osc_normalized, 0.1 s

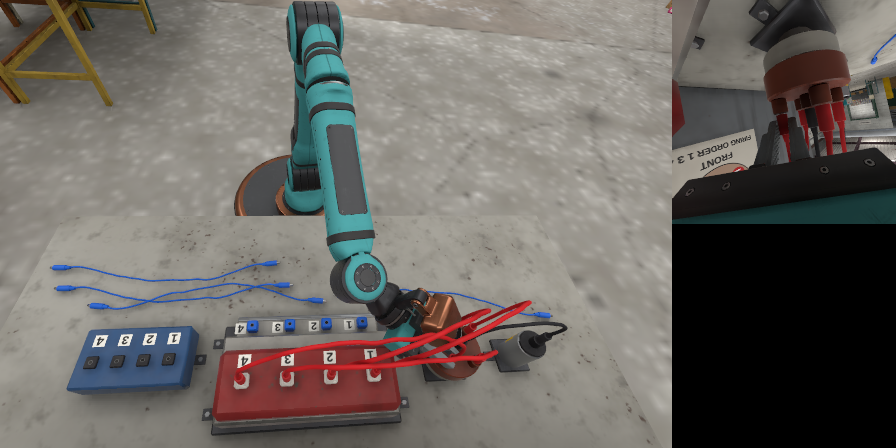R 875 -64 126, 77 49 -40, -54 84 -1, 14. Base. Camera 892 -355 720, -50 32 -81, 44 89 8

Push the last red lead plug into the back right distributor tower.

[-0.001, 0.001, 0.004, 0.000, 0.000, 0.000, 1.00, 0.000, 0.000, 0.000]
